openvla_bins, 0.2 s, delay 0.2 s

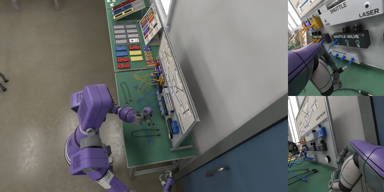R 145 562 1382, -30 -46 84, 76 -65 -8, 12, tips 18 28 106, 18 66 108, 6 43 74, -10 40 66. L 52 162 1586, 21 39 90, -37 88 -30, 1, tips 18 -34 107, 19 -55 108, 7 -45 62, -11 -43 56. Base. Camera 1576, 8 -52 -85

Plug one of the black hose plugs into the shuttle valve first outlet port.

128 128 128 128 128 128 32 128 128 128 128 128 128 128 128 128 128 128 128 133 115 133 136 119 107 0 128 128 128 128 128 128 128 128 128 128 128 128 128 128 128
